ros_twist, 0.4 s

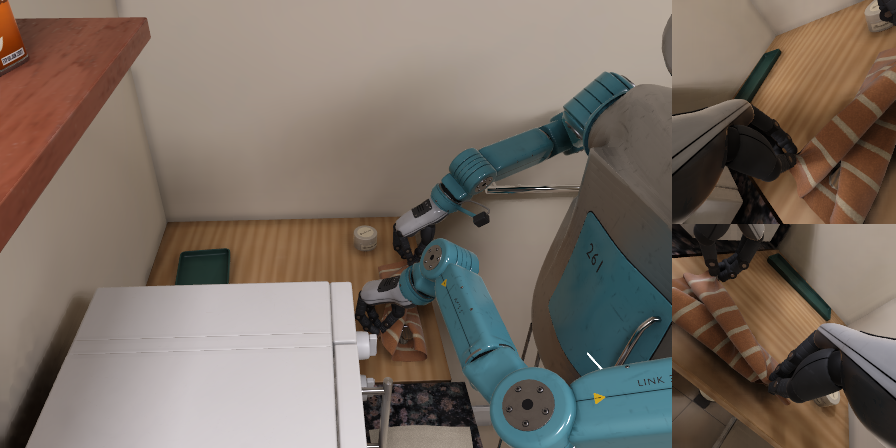R 278 -359 971, -1 0 -100, 100 -5 -1, 0, tips 15 39 125, 21 49 125, 5 47 125. L 375 -191 962, 0 0 -100, -87 49 0, 0, tips 15 -44 122, 22 -55 124, 4 -53 123. Base. Camera 542 472 1704, -10 -79 -60, -99 13 0

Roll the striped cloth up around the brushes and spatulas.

right_twist: {linear: {x: 0.000, y: 0.000, z: 0.000}, angular: {x: 0.00, y: 0.00, z: 0.00}}
right_gripper: {position: 0.000}
right_thumb: {thumb_x: 0.000, thumb_y: 0.000, thumb_z: 0.000}
right_index: {index_x: 0.000, index_y: 0.000, index_z: 0.000}
right_middle: {middle_x: 0.000, middle_y: 0.000, middle_z: 0.000}
left_twist: {linear: {x: -0.007, y: 0.012, z: 0.023}, angular: {x: 0.02, y: 0.00, z: 0.14}}
left_gripper: {position: 0.000}
left_thumb: {thumb_x: 0.000, thumb_y: 0.000, thumb_z: 0.000}
left_index: {index_x: 0.000, index_y: 0.000, index_z: 0.000}
left_middle: {middle_x: 0.000, middle_y: 0.000, middle_z: 0.000}
cmd_vel: {linear: {x: 0.000, y: 0.000}, angular: {z: 0.000}}
